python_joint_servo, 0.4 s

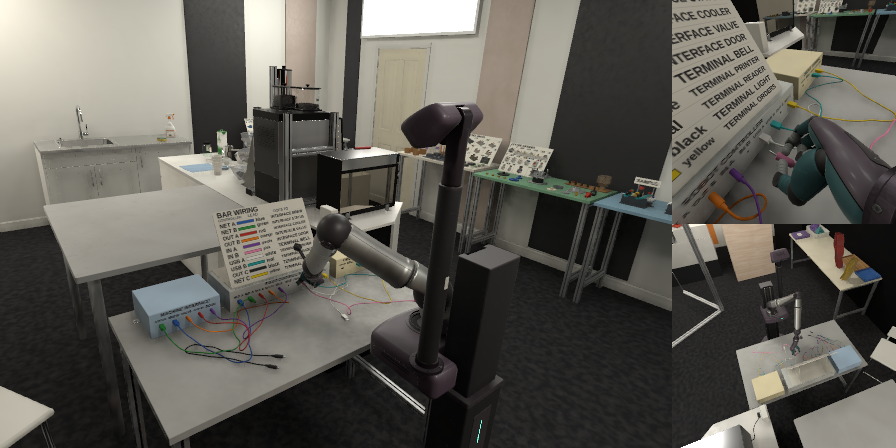R joints -54 58 -49 102 151 -8 -29, 641 72 94, 60 20 -77, 24 -97 -7, 1, tips 18 34 106, 19 55 108, 7 45 62, -10 43 55, -22 42 50. Torso joints 704. Base. Camera -609 924 901, 73 -59 -34, -62 -79 4
arm.servo_j([-0.942, 1.014, -0.850, 1.781, 2.635, -0.134, -0.511])
arm.gripper.move(0.001)
arm.move_thumb(0.018, 0.034, 0.106)
arm.move_index(0.019, 0.055, 0.108)
arm.move_middle(0.007, 0.045, 0.062)
arm.move_ring(-0.010, 0.043, 0.055)
arm.move_little(-0.022, 0.042, 0.050)
torso.move(0.704)
base.move(0.000, 0.000, 0.000)

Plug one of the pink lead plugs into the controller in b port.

arm.servo_j([-0.591, 1.073, -0.411, 1.340, 2.594, -0.716, -0.559])
arm.gripper.move(0.000)
arm.move_thumb(0.019, 0.050, 0.097)
arm.move_index(0.022, 0.040, 0.098)
arm.move_little(-0.021, 0.042, 0.051)
